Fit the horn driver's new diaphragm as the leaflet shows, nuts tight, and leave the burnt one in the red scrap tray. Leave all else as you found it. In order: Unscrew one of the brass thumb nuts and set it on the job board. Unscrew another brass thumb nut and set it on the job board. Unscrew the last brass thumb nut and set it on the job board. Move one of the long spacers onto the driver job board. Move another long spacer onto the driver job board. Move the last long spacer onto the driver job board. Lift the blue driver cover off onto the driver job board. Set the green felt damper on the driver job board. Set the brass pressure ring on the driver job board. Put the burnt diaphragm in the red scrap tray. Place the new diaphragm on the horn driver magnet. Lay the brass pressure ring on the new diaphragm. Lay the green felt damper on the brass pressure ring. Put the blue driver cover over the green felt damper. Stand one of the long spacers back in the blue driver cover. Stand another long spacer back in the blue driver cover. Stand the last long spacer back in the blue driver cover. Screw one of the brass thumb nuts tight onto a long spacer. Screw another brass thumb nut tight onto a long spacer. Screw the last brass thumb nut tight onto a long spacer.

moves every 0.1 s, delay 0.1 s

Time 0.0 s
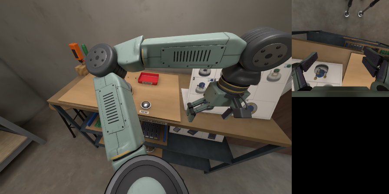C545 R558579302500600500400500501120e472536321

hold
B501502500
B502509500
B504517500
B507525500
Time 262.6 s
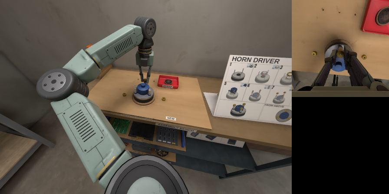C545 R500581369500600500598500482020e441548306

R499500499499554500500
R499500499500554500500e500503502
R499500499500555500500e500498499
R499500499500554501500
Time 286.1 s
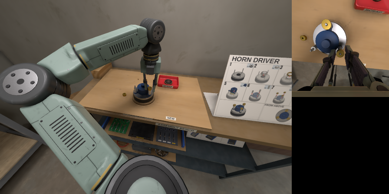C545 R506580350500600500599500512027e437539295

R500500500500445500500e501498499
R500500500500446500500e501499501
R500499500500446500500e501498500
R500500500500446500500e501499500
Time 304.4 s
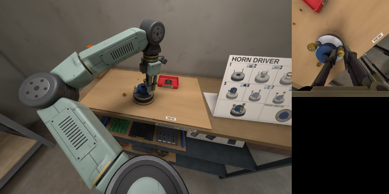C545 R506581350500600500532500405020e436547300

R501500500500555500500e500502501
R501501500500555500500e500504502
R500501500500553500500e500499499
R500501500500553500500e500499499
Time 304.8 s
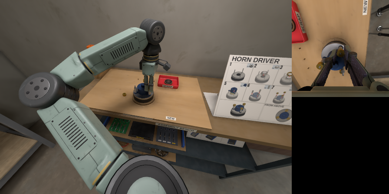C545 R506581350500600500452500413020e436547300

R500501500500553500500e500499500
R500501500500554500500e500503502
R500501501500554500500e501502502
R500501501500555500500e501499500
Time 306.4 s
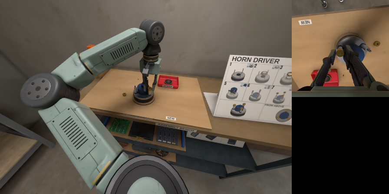C545 R506581350500600500400500510028e436543298

R501500500500447500500
R500500500500447500500e501490494
R500500500500447500500e499501500
R500500500500446500500e499503501
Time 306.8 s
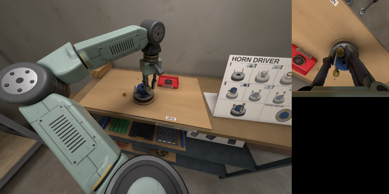C545 R506581350500600500418500443027e437538295

R500500500500446500500e499503501
R500499500500447500500e499503501
R500500500500447500500e500498498
R500500500500446500500e500500500
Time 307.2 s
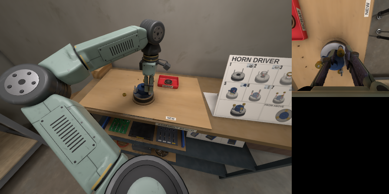C545 R506581350500600500496500400027e437539295

R500500500501446500500e500499499
R500500501501447500500e500499499
R500500500500446500500e500501501
R500500500500447500500e501498500
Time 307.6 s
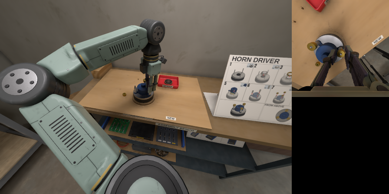C545 R506581350500600501570501429027e437539295

R500500500500446500500e500499500
R500500500500446500500e499504502
R500500500500447500500e500501501
R500500500500446500500e500501501
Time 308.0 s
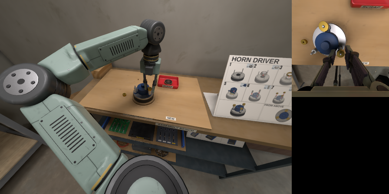C545 R506581350500600500600500492027e437539295

R500500500500447500500e500499499
R500501500500446500500e500500499
R500500500500446500500e500501500
R500499500500447500500e500498499
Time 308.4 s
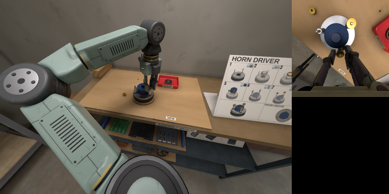C545 R506581350499600500567500575027e437539295

R500500500500448500500e500501501
R500500500500457500500e500500500
R501500500500467500500
R500500500500482500500
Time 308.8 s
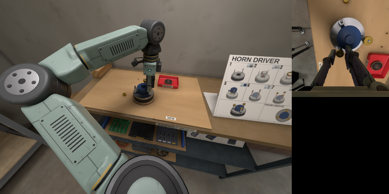C545 R506581350500600500502500600027e437537295

hold
hold
R500500500500500500484
hold
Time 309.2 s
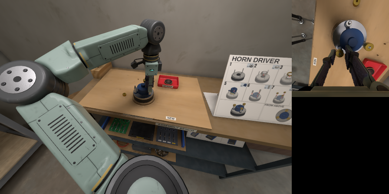C545 R506581350500600500492500600027e437537294

hold
hold
hold
hold
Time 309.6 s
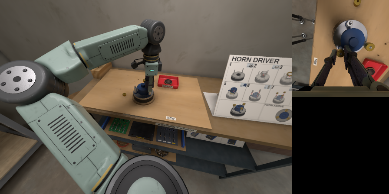C545 R506581350500600499492501600021e437537294

hold
hold
hold
hold
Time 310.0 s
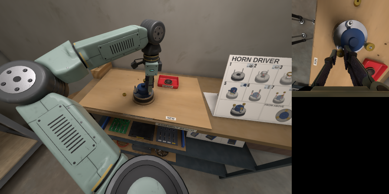C545 R506581350500600499492501600020e437537294

R500500502501522500500
R500500502501545500500
R500500502500553500500e497525515
R500500502500553499500
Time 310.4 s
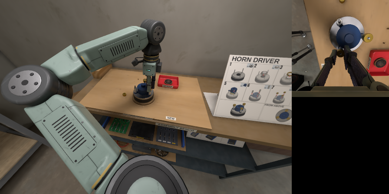C545 R506581350499600499542501591020e436543298

R500500502500554499500e499512507
R500500502501553499500
R500499502501552500500e500500500
R501499502501553500500e500498499
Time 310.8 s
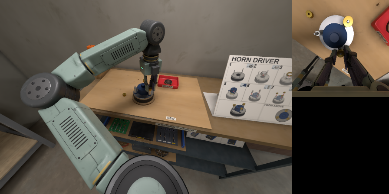C545 R506581350499600500595501533020e436547300

R501500502501554499500e500499499
R500500501500554499500e500502501
R500500501500554500500e500501500
R500500501500553500500e500498499
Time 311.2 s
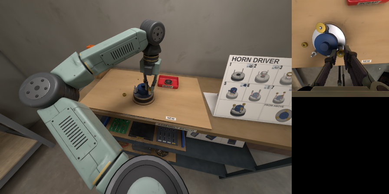C545 R506581350499600500589500455020e436547300

R500500501500553499500e500500500
R500500501500553499500e499498498
R500500501500553500500e500502501
R500500500500551500500e500500500
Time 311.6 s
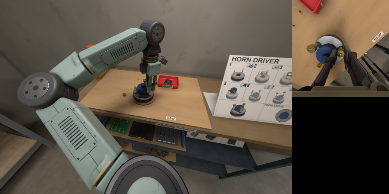C545 R506581350500600500529500404020e436547300

R500500500500541500500e500500500
R500500500500531500500
R500500501500525500500e500504502
R500500501500524500500e500495497
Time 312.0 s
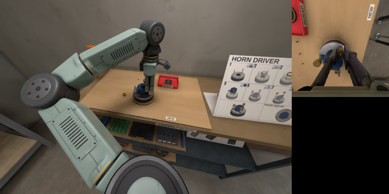C545 R506581350500600500478500403020e436548300

R500500501500524500500
R499500501500524500500e500502501
R499500501500524500500e500495497
R500500501500524500500e500494497
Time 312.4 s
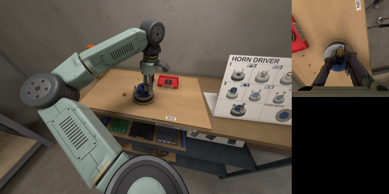C545 R506581350500600500444500417020e436547300

R500500501500523500500
R500500501500522500500
R500500501500517500500e500503501
R500500501500512500500e500496497
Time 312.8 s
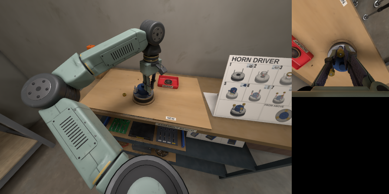C545 R506581350500600500421500439020e436548300

R500500501500509500500e500493496
R500500500500497500500e500502501
hold
hold
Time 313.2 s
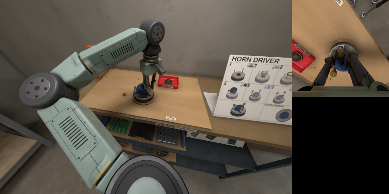C545 R506581350500600500420500440020e436548300

hold
hold
R500500500500509500500e500499500
R500500500500519500500e500493496
R500500500500523500500
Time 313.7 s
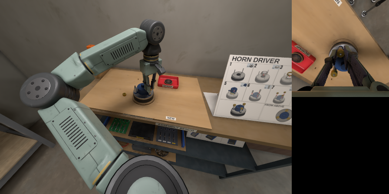C545 R506581350500600500413500451020e436547300

R500500500500522500500
R500500501500514500500
hold
hold
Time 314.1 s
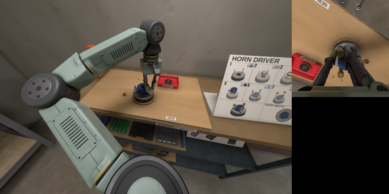C545 R506581350500600499405500470020e436548301

R500500500500500500500
hold
hold
hold
R500500500500500500514
R500500500500500500507
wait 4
